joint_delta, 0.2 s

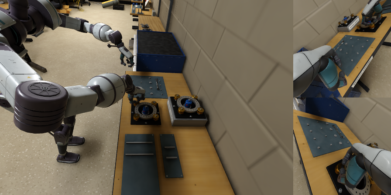R joints 109 47 -112 110 47 -40 51, 688 -104 850, 0 -2 -100, 83 56 -1, 6, tips 24 40 133, 27 77 135, 8 54 90. L joints 46 67 -35 124 54 -59 23, 604 293 904, 0 0 -100, -91 42 0, 9, tips 24 -37 133, 27 -79 135, 8 -54 93. Torso joints 481. Base. Camera 655 -836 1554, 10 74 -66, 99 -6 8

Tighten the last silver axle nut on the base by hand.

R558485424463664619276501t500500500i500500500m500500502 L499500499499500501499499t500501500i500500500m500500500 T501 B500500500
